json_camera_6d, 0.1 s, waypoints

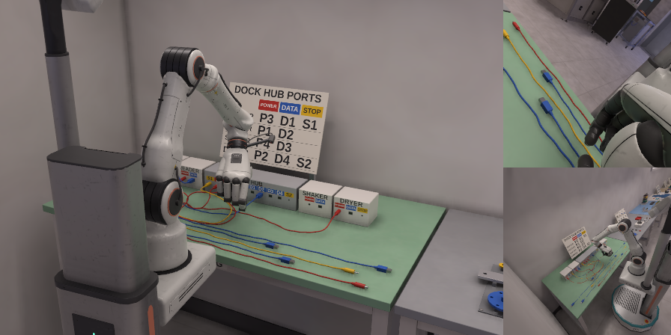R -28 134 1790, 2 96 29, -7 29 -95, 5, tips 24 48 154, 26 86 157, 9 62 105, -14 57 94, -30 55 85. Base. Camera 831, -1 -94 -35
{"arm": {"position": [-0.028, 0.134, 1.790], "rotation": [0.997, 0.004, -0.075, -0.073, 0.288, -0.955], "gripper": 0.005, "thumb": [0.024, 0.048, 0.154], "index": [0.026, 0.086, 0.157], "middle": [0.009, 0.062, 0.105], "ring": [-0.014, 0.057, 0.094], "little": [-0.030, 0.055, 0.085]}, "base": [0.000, 0.000, 0.000]}

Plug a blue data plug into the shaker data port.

{"arm": {"position": [-0.013, 0.143, 1.769], "rotation": [0.986, 0.035, -0.162, -0.165, 0.284, -0.945], "gripper": 0.005, "thumb": [0.024, 0.049, 0.154], "index": [0.026, 0.085, 0.156], "middle": [0.009, 0.062, 0.105], "ring": [-0.014, 0.057, 0.094], "little": [-0.030, 0.055, 0.085]}, "base": [0.000, 0.000, 0.000]}
